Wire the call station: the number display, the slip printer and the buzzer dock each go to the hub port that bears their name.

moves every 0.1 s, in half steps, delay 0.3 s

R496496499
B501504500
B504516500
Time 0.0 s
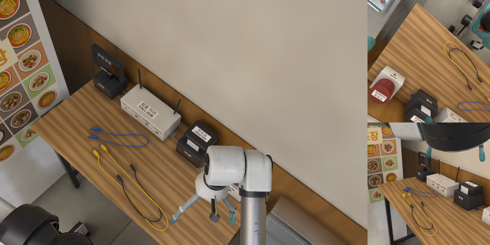C559 R538735320500600500413500549175t500404700i583548700m417548700e547701241

B507531500
B510544500
B512553500
B514557500
R490496503 B513554500
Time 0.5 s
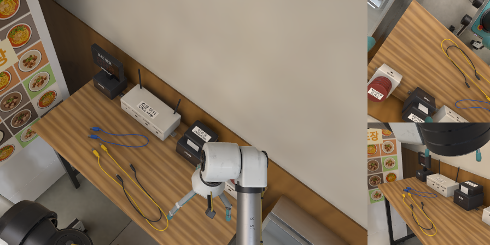C559 R534736324499600501413499550175t500404700i583548700m417548700e542702247

B511547501
B509535501
B506521500
hold
hold
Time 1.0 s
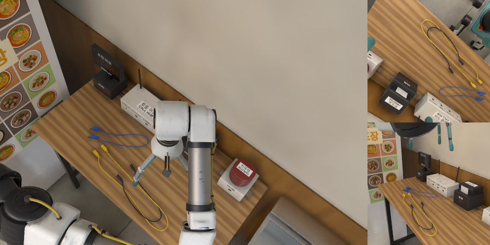C559 R508734347501600499413501549175t500404700i583548700m417548700e521702267

hold
hold
hold
hold
hold
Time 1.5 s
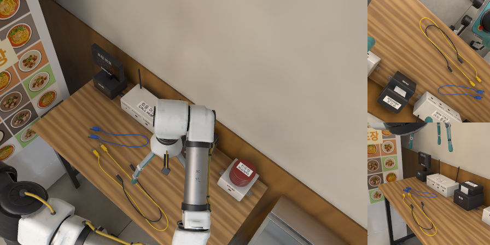C559 R510735347499600500413499549175t500404700i583548700m417548700e516701268

hold
hold
hold
B500500500
R496504499e496502488
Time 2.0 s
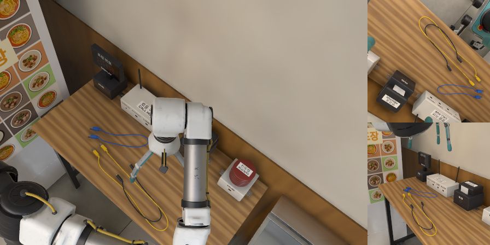C559 R508735348500600500413500549175t500404700i583548700m417548700e516701270

R496516501e497514490
R496536501e496530488
R497552501e496542486
R497562501e495548484
R496562501e496550486
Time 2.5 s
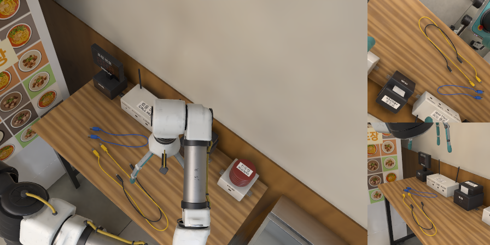C559 R508737348500600500413500549175t500404700i583548700m417548700e516702270

R496558499e496552488
R496554499e497556490
R496542499e501558498
R496526499e499540497
hold
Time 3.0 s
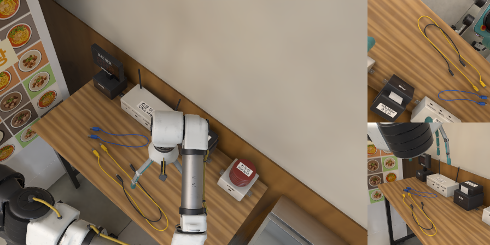C559 R508750348500600500413500549175t500404700i583548700m417548700e516713269

R496498501
hold
hold
hold
hold
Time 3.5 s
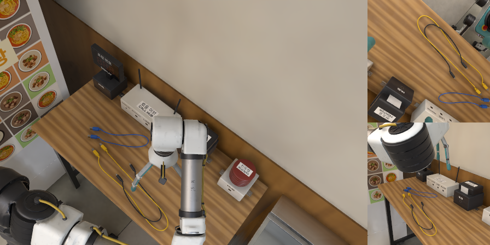C559 R508754348500600500413500549175t500404700i583548700m417548700e517721270

R493500502500498500500
R489504509501494503500
R482508517505490504500
R472514526508484507500
R463518536511480510500
R452524543514474515500
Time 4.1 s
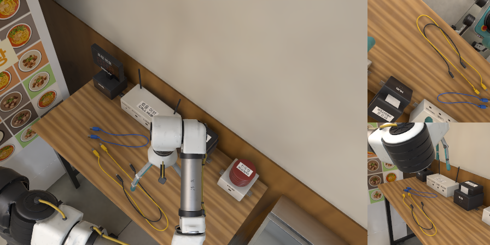C559 R507755349499600501412499547175t500404700i583548700m417548700e517721271

R441526550517470518500e499500497
R430528557520466522500e499500497
R418528563523464525500e500502500
R405528567527462526500e501504504
R396528570530460529500e501510504
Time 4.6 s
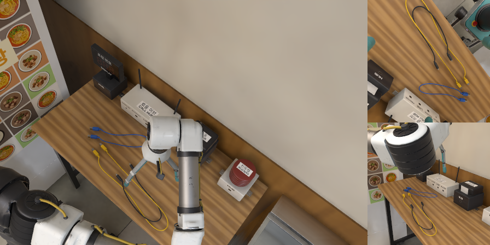C559 R497760359488599509405485529175t500404700i583548700m417548700e518723272

R385524571533460532500e501512503
R374518572538460536500e500512506
R368508573542462539500e501514503
R364500572545466543500e501516504
R362490572547470543500e501518509
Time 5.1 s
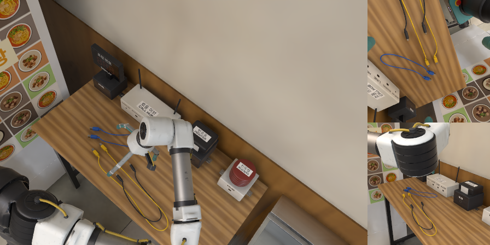C559 R474766375463590522407463496175t500404700i583548700m417548700e519726276

R364482570550476544500e500522506
R371474570550484544500e500522506
R381470570550492546500e499522508
R395464572548502546500e499524510
R416460579544512544500e500524513
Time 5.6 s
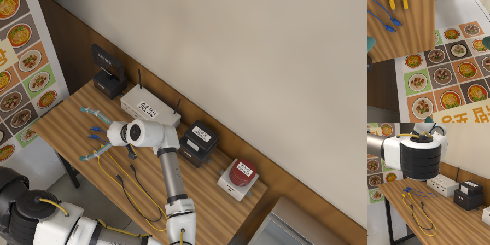C559 R447763389436568536423446465175t500404700i583548700m417548700e520730280

R439456587538524543500e499528515
R469454599530536544500e500528519
R506454614518550546500e499530521
R546458627502560551500e498532525
R581468635486566554500e497534528
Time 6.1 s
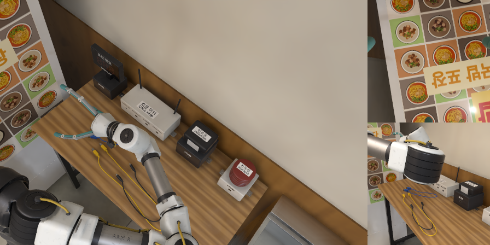C559 R427751409423528557440437450175t500404700i583548700m417548700e520737287

R605480633474566557500
R618492624465562560500e496534530
R624506614461558561500e496534530
R624526601457554559500e495532532
R620546589454552554500e492532535
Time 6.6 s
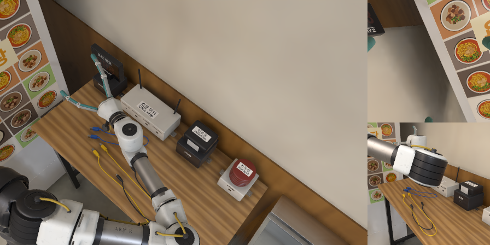C559 R442744435444509582451416476175t500404700i583548700m417548700e520741293

R615564579450548548500e492532537
R604582567447544543500e490534541
R591598554444538536500e491532545
R576610538442532529500e488534549
R556616523441522524500e485536550
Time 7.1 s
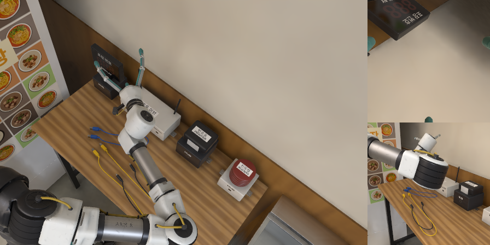C559 R472755457473523593489403521175t500404700i583548700m417548700e519748303

R531616508440512520500e485534552
R508612494441502518500e482532553
R483602482441490518500e481530555
R462588470445480519500e480528552
R444570460451472521500e478528552
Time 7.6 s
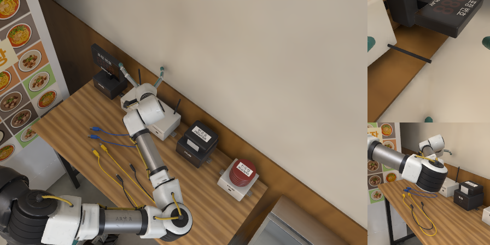C559 R484779461479553583511417555175t500404700i583548700m417548700e517754312

R433552454456466523500e478526547
R424534449462462525500e476526545
R421520448468460527500e478524541
R421506446474458527500e478522539
R425494447480458527500e480520535
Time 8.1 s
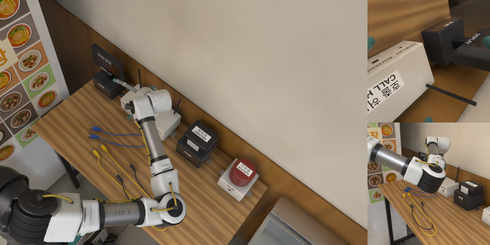C559 R472798451456573551508446584175t500404700i583548700m417548700e512762324

R432484452485460526500e481516532
R439480454489464526500e482516528
R448478459492468523500e485512525
R455476464495472520500e487510521
R463478471497476516500e489508520
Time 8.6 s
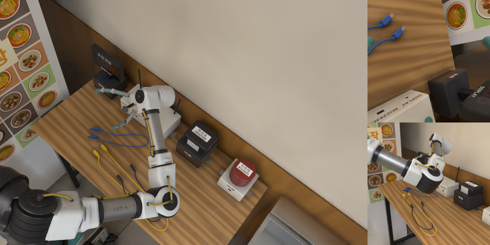C559 R457797440433569527494458591175t500404700i583548700m417548700e508765330

R472480476497480514500
R480486483499486510500
R489490490
R494494494499496502500
hold
